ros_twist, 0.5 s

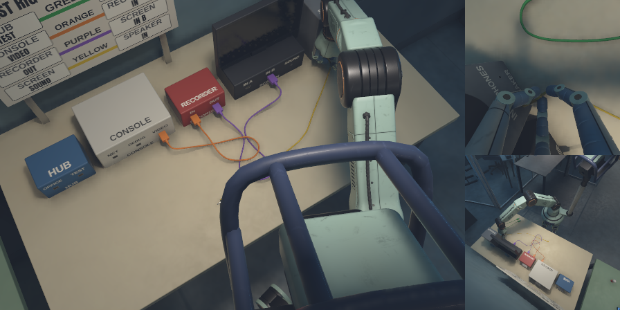R 455 -425 39, 4 -18 -98, -34 92 -18, 10, tips 0 -12 146, 13 8 147, -11 6 146. Base. Camera 11 304 1113, 34 -26 -90, -65 -76 -2

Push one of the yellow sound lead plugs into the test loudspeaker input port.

twist: {linear: {x: 0.017, y: -0.005, z: 0.002}, angular: {x: 0.00, y: 0.00, z: 0.00}}
gripper: {position: 0.000}
thumb: {thumb_x: 0.000, thumb_y: 0.014, thumb_z: -0.006}
index: {index_x: -0.016, index_y: -0.009, index_z: -0.009}
middle: {middle_x: 0.017, middle_y: -0.009, middle_z: -0.009}
cmd_vel: {linear: {x: 0.000, y: 0.000}, angular: {z: 0.000}}
